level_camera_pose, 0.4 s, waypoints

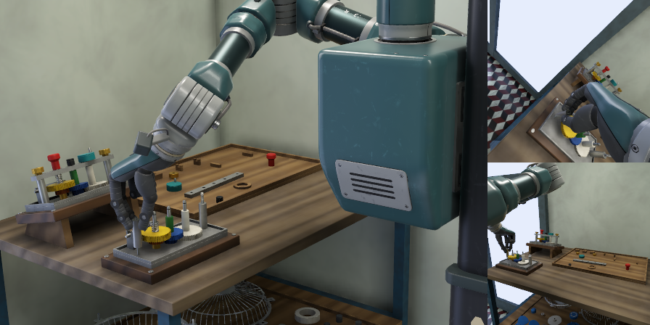R -182 433 1212, -1 100 8, -88 -4 48, 5, tips 15 36 125, 23 57 125, 6 56 126, -10 42 59, -21 41 53. Camera 518, -1 27 96, 100 3 0
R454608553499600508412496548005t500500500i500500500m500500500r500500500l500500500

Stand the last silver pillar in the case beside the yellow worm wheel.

R454610553499600508412496548000t500506498i500498499m500496498
